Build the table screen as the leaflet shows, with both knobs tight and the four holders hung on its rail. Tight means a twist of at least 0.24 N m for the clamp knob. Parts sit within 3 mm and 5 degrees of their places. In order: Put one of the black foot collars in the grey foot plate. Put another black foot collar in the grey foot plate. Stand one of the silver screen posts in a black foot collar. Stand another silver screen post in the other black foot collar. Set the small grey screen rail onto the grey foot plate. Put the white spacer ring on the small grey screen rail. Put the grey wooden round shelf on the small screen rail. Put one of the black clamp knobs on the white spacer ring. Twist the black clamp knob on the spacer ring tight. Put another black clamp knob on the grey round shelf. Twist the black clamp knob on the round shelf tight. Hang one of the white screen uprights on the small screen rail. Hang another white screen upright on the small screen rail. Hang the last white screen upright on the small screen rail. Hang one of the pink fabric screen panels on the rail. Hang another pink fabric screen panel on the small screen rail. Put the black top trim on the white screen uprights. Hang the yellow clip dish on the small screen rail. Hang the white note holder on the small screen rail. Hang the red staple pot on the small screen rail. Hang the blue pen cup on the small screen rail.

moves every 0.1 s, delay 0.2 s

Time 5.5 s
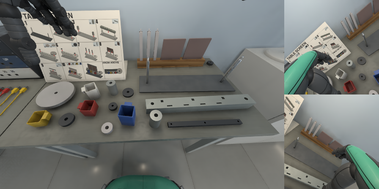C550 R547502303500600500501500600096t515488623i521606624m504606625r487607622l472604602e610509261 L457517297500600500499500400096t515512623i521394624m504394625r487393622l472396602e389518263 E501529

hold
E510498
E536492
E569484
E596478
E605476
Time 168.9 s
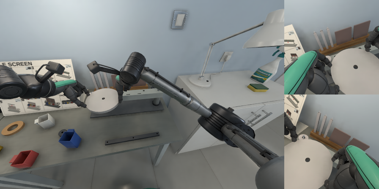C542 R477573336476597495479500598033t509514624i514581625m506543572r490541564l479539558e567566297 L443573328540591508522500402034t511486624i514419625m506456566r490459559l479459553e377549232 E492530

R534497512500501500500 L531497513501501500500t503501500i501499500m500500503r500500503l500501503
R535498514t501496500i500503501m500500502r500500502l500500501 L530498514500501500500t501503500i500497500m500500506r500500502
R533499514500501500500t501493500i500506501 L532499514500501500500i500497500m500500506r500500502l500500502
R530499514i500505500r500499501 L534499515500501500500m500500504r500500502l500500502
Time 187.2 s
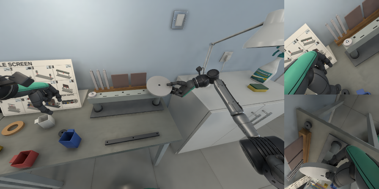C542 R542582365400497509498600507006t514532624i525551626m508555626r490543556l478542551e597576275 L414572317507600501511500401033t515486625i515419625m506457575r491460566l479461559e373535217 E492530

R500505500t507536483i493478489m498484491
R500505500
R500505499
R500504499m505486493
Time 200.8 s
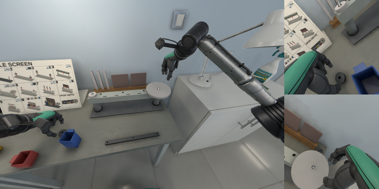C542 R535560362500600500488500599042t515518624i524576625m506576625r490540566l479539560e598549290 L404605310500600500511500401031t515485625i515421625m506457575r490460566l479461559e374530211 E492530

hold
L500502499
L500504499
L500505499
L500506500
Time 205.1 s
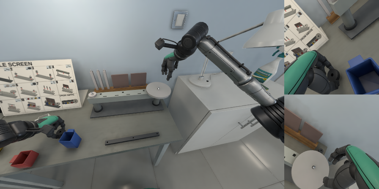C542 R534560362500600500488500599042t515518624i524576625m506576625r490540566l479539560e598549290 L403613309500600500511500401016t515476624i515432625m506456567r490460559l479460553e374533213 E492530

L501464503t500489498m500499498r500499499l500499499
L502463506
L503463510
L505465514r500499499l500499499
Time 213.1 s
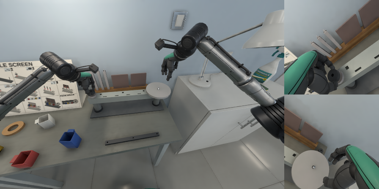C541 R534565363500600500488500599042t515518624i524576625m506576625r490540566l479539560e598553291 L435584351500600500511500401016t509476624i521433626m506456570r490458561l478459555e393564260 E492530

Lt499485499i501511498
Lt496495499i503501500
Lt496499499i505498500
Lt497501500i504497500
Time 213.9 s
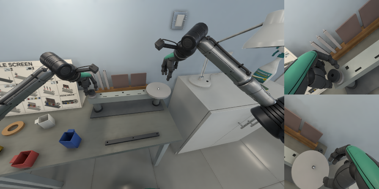C542 R534561362500600500488500599042t515518624i524576625m506576625r490540566l479539560e598549290 L435581351500600500511500401010t495472624i534436626m506456570r490458562l478459555e393560259 E492530

Lt512500499i491501499
Lt505494499i497507499
L500500499t501489498i500511499
Lt499489498i501510499
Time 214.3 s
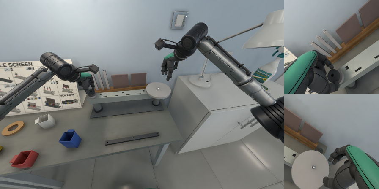C541 R534565363500600500488500599042t515518624i524576625m506576625r490540566l479539560e598553291 L435585351500600500511500401022t515479624i515428626m506456570r490458562l478459555e393565259 E492530

L500501500t498490498
Lt497490498i503509498
Lt495489498i504509498
Lt494488499i506510498
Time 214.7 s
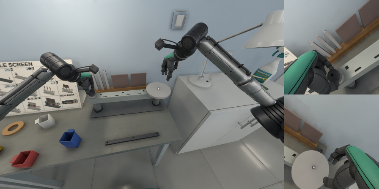C541 R534565363500600500488500599042t515518624i524576625m506576625r490540566l479539560e598553291 L435585351500600500511500401017t515476624i515432626m506456570r490458562l478459555e393565259 E492530

Lt493487499i506511498
Lt494485499i506512498
Lt496485498i504512497
Lt499485498i502512497
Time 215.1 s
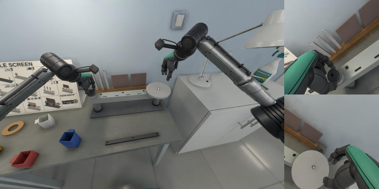C541 R534565363500600500488500599042t515518624i524576625m506576625r490540566l479539560e598553291 L435585351500600500511500401016t509476625i521433626m506456570r490458562l478459555e393565259 E492530

Lt497494499i504503500
Lt496498500i504500500
Lt496500500i504497500
Lt499502500i501495500
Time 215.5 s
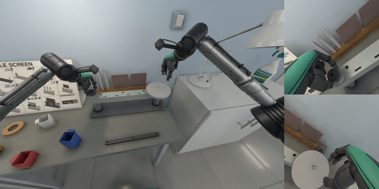C541 R534565363500600500488500599042t515518624i524576625m506576625r490540566l479539560e598553291 L434585351500600500511500401008t498470624i531439625m506456570r490458562l478459555e393565259 E492530

Lt507507500i494492500
L500500500t515509500i486491500
Lt519508500i482493500
Lt515502499i488498500
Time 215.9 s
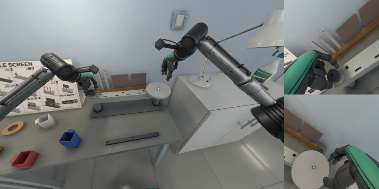C542 R534561362500600500488500599042t515518624i524576625m506576625r490540566l479539560e598549290 L435581351500600500511500401012t497473624i532434626m506456570r490458562l478459555e393561259 E492530

Lt508496499i495505500
L500501499t502490499i500510499
Lt501488499i501511499
L500500500t498490498i501509498
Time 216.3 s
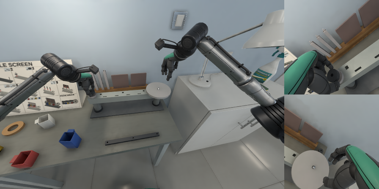C541 R534565363500600500488500599042t515518624i524576625m506576625r490540566l479539560e598553291 L434585351500600500511500401021t516478624i515429626m506456570r490458562l478459555e393565259 E492530

Lt497491498i502509498
Lt496490498i504510498
L500501500t494489498i505510498
Lt493488499i506511498
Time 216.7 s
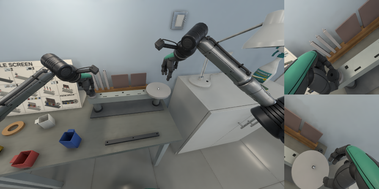C541 R534565363500600500488500599042t515518624i524576625m506576625r490540566l479539560e598553291 L435586351500600500511500401017t515476624i515432626m506456570r490458562l478459555e393565259 E492530

Lt494486499i506512498
Lt495485499i505512498
Lt497485498i503512497
Lt500485498i501511497
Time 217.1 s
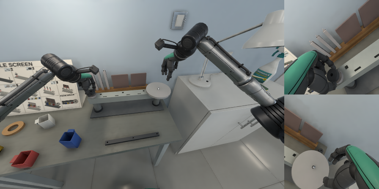C541 R534565363500600500488500599042t515518624i524576625m506576625r490540566l479539560e598553291 L435586351500600500511500401014t505475625i524435626m506456570r490458562l478459555e393565259 E492530

Lt497496500i504501500
Lt496500500i505498500
Lt497501500i503496500
Lt504505500i497493500
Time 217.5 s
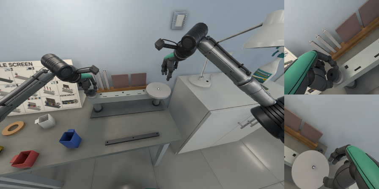C541 R534565363500600500488500599042t515518624i524576625m506576625r490540566l479539560e598553291 L435586351500600500511500401007t498470624i531440625m506456570r490458562l478459555e393565259 E492530

Lt512508500i488491500
L500500500t519508500i483492500
Lt517504499i485496500
Lt510499499i492502500
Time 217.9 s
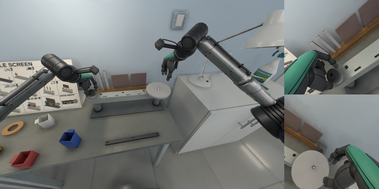C542 R534561362500600500488500599042t515518624i524576625m506576625r490540566l479539560e598549290 L435582351500600500511500401013t497473624i531434626m506456570r490458562l478459555e393561258 E492530

L500500500t504493499i498508499
L500501500t501489499i501511499
Lt499489499i501510499
L500500500t498490498
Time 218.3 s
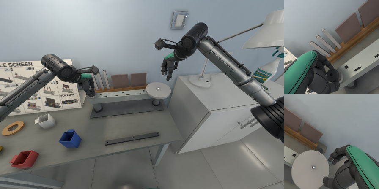C541 R534565363500600500488500599042t515518624i524576625m506576625r490540566l479539560e598553291 L434586351500600500511500401019t515478624i515431626m506456570r490458562l478459555e393565259 E492530

Lt497490498i503509498
L500501500t495489498i505510497
Lt494488498i507510497
Lt494486498i507511497
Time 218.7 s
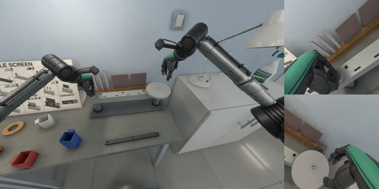C541 R534565363499600500488500599042t515518624i524576625m506576625r490540566l479539560e598553291 L434586351500600500511500401017t514476624i515432626m506456570r490458562l478459555e393565259 E492530

Lt495485499i506512498
Lt496484499i503512498
Lt499485499i501512498
Lt496495499i503502500
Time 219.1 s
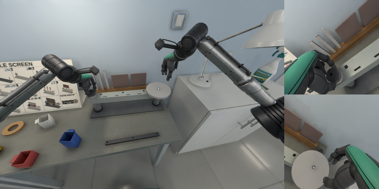C541 R534565363500600500488500599042t515518624i524576625m506576625r490540566l479539560e598553291 L435586351500600500511500401013t504474624i526436625m506456570r490458562l478459555e393565259 E492530

Lt496498499i504499500
Lt496500500i504497500
Lt501503500i501495500
L500501500t509507500i492491500
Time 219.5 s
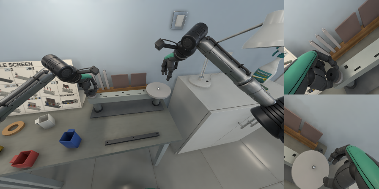C541 R534565363500600500488500599042t515518624i524576625m506576625r490540566l479539560e598553291 L435586351500600500511500401008t496470624i532439626m506456570r490458562l478459555e393565259 E492530

L500500500t517509500i484491500
Lt519507500i483494500
L500500500t513501500i489500500
Lt506495499i496506499
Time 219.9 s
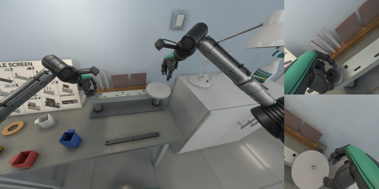C541 R534565363500600500488500599042t515518624i524576625m506576625r490540566l479539560e598553291 L434587351500600500511500401019t503477624i525430626m506456570r490458562l478459555e393565259 E492530

Lt502490499i500510499
Lt501488498i501511498
L500500500t498490498
L500501500t497490498i503509498
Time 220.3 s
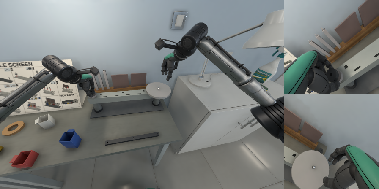C541 R534565363500600500488500599042t515518624i524576625m506576625r490540566l479539560e598553291 L434587351500600500511500401018t516477624i515431625m506456570r490458562l478459555e393565259 E492530

Lt496489498i505509498
Lt494488498i506510498
Lt493487498i506511498
Lt494486499i506512498
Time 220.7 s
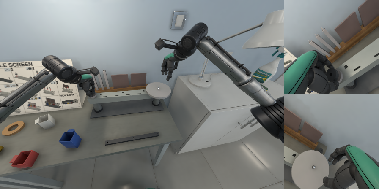C541 R534565363500600500488500599042t515518624i524576625m506576625r490540566l479539560e598553291 L434587351500600500511500401017t513476624i517432626m506456570r490458562l478459555e393565259 E492530

Lt495485499i504512498
Lt498485499i503512498
Lt500486499
L501500500t496497499i504500500
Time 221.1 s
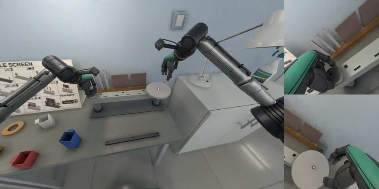C541 R534565363500600500488500599042t515518624i524576625m506576625r490540566l479539560e598553291 L434587351500600500511500401010t501472625i528438626m506456570r490458562l478459555e393565259 E492530

Lt495500499i504497500
Lt498502500i502495500
Lt505506500i496492500
L500500500t514509500i487491500
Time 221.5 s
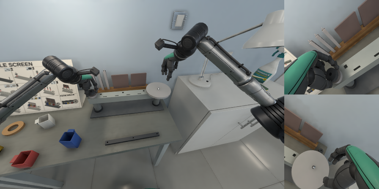C541 R534565363500600500488500599042t515518624i524576625m506576625r490540566l479539560e598553291 L435587351500600500511500401008t495470624i533438626m506456570r490458562l478459555e393565259 E492530

Lt519508500i482492500
Lt516503500i486497500
Lt509497499i494503499
Lt503491499i499509499
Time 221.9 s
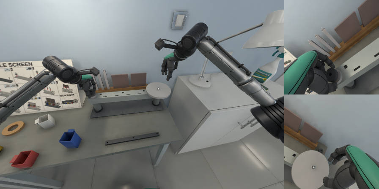C541 R534565363500600500488500599042t515518624i524576625m506576625r490540566l479539560e598553291 L435587351500600500511500401022t511479624i518428626m506456570r490458562l478459555e393566259 E492530

Lt501489498i501512498
Lt498490499
Li502509498
Lt496490498i503509498
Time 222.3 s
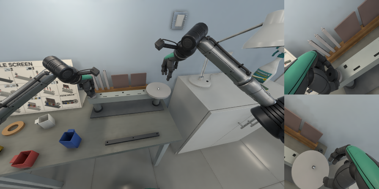C541 R534565363500600500488500599042t515518624i524576625m506576625r490540566l479539560e598553291 L435588351500600500511500401017t515476624i515433625m506456570r490458562l478459555e393566259 E492530

Lt495489498i506509498
Lt493488498i506510498
Lt493487498i506510498
Lt494486498i505511498
Lt496485498i504511498
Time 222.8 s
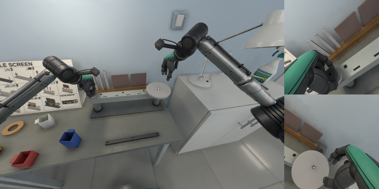C541 R534565363500600500488500599042t515518624i524576625m506576625r490540566l479539560e598553291 L435588351500600500511500401015t510475624i521434625m506456570r490458562l478459555e393566259 E492530

Lt499485499i502511498
Lt496495500i504501500
Lt495499500i505497501
Li504496500
